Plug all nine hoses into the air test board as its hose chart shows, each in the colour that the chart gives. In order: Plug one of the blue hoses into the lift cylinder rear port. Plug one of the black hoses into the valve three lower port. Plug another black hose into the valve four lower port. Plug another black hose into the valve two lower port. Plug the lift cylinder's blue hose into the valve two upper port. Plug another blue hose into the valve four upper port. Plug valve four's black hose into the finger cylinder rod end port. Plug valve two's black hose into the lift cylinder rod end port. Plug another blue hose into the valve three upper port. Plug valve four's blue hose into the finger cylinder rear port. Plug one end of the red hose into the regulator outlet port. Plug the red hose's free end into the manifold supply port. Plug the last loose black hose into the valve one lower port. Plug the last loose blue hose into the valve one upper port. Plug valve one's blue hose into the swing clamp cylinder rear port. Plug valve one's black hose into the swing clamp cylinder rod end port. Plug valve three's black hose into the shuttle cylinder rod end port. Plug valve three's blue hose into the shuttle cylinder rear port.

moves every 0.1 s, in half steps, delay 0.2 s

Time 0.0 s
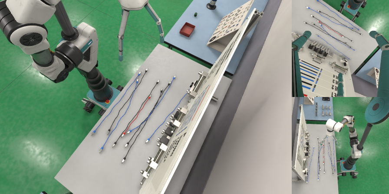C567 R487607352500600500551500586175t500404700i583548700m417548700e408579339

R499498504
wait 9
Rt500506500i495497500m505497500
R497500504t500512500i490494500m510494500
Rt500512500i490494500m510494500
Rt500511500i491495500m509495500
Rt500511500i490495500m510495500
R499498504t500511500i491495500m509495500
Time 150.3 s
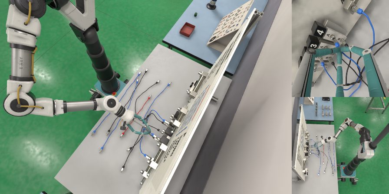C567 R503724289572558462449582527000t500496697i504503698m494501698e368648307

Re489504505
R503500492497494495500
R505498497
hold
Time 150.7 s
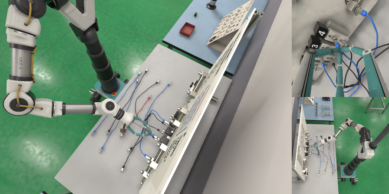C567 R504724288577553465451585522000t500496697i504503698m494501698e366650308

R504496499
hold
R507496497
R511494495
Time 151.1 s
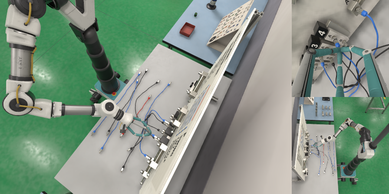C567 R504725288578553465452585521000t500496697i504503698m494502698e366649308

R515494492
R518494488
R520494487
R524492485
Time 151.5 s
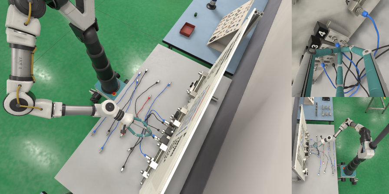C567 R505725287578553465452585521000t500497697i504504698m494502698e367649308

R527490484t500513495
R529488484
R527486482
R527484482
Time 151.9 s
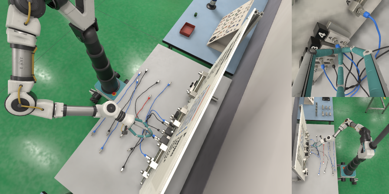C567 R507725286577553466451585521000t500499696i504507698m494505698e369650308

R525484481
hold
hold
hold
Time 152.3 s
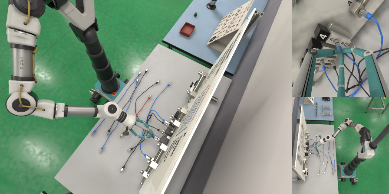C567 R508724285577553466451585521004t500503694i504510699m494509699e370649307

Rt500502501i485482492m517484491
R516490488t500496503i491486495m510488495
Rt500494504i494488497m507490496
R518492488
R520496487i494487496
